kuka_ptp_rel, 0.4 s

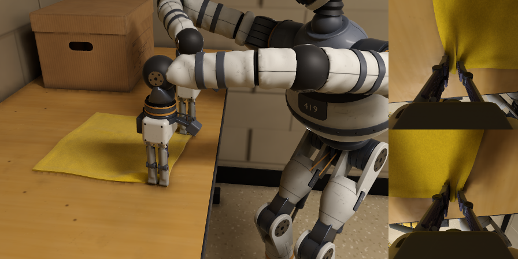R joints 144 53 64 128 -78 -78 123, 343 -197 21, 0 0 -100, -79 -61 0, 20. L joints 128 -12 66 39 -62 -82 -5, 531 -53 22, 2 -3 -100, -79 -62 0, 19. Torso joints 355. Camera 901 547 494, -54 -70 -46, -79 61 0

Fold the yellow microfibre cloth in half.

R: PTP_REL {A1 -0.04, A2 -0.33, A3 0.03, A4 -0.06, A5 0.04, A6 0.12, A7 0.24}
R: GRIP(12.7)
L: PTP_REL {A1 0.31, A2 0.21, A3 -0.09, A4 0.87, A5 -0.01, A6 0.30, A7 0.58}
L: GRIP(13.0)
